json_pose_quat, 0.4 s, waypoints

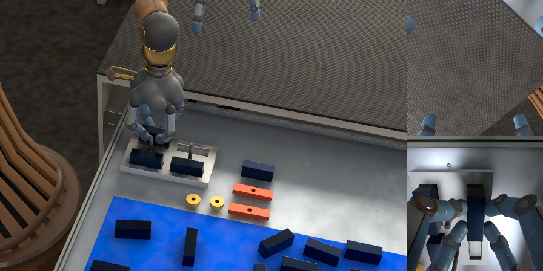R 636 -164 58, 0 0 -100, 60 80 0, 31, tips 0 -25 178, 25 3 177, 2 25 177, -24 -3 177. L 671 94 276, 0 0 -100, 0 -100 0, 195, tips 0 110 179, 110 0 179, 0 -110 179, -110 0 179. Camera 1051 -1281 1147, -19 71 -68, 94 33 8
{"right": {"position": [0.636, -0.164, 0.058], "rotation": [0.000, 0.315, 0.949, 0.000], "gripper": 0.031, "thumb": [0.000, -0.025, 0.178], "index": [0.025, 0.003, 0.177], "middle": [0.002, 0.025, 0.177], "ring": [-0.024, -0.003, 0.177]}, "left": {"position": [0.671, 0.094, 0.276], "rotation": [0.000, -1.000, 0.000, 0.001], "gripper": 0.195, "thumb": [0.000, 0.110, 0.179], "index": [0.110, 0.000, 0.179], "middle": [0.000, -0.110, 0.179], "ring": [-0.110, 0.000, 0.179]}}

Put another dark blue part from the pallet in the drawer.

{"right": {"position": [0.636, -0.164, 0.076], "gripper": 0.016, "thumb": [0.000, -0.010, 0.171], "index": [0.007, -0.009, 0.167], "middle": [-0.006, 0.007, 0.167], "ring": [-0.010, 0.006, 0.170]}, "left": {"position": [0.670, 0.094, 0.276], "rotation": [0.001, -1.000, 0.000, 0.001]}}
